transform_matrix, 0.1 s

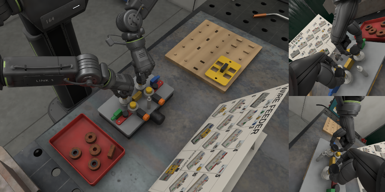R 514 -52 115, 0 0 -100, 35 94 0, 15, tips 13 20 104, 12 58 105, 5 38 53, -8 35 47, -18 35 43. L 509 33 114, 0 -1 -100, -96 27 0, 15, tips 14 -21 104, 14 -58 105, 6 -38 52, -8 -36 47, -18 -35 43. Base. Camera 905 -339 778, -41 40 -82, 70 71 0
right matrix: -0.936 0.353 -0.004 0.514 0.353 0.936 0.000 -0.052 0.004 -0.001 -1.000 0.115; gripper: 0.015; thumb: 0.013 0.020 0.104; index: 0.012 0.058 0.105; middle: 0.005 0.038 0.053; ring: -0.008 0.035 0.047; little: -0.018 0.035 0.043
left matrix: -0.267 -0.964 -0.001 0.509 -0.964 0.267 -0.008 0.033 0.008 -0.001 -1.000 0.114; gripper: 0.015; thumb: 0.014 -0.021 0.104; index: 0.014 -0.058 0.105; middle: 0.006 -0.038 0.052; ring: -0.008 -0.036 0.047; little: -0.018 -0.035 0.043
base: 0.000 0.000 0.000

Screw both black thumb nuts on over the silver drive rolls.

right matrix: -0.936 0.353 -0.003 0.514 0.353 0.936 0.000 -0.052 0.003 -0.001 -1.000 0.106; gripper: 0.000; thumb: 0.015 0.041 0.098; index: 0.015 0.039 0.099; ring: -0.008 0.034 0.047
left matrix: -0.267 -0.964 -0.001 0.508 -0.964 0.267 -0.008 0.033 0.008 -0.002 -1.000 0.106; gripper: 0.000; thumb: 0.016 -0.041 0.097; index: 0.016 -0.039 0.099; ring: -0.008 -0.036 0.046; little: -0.018 -0.034 0.043
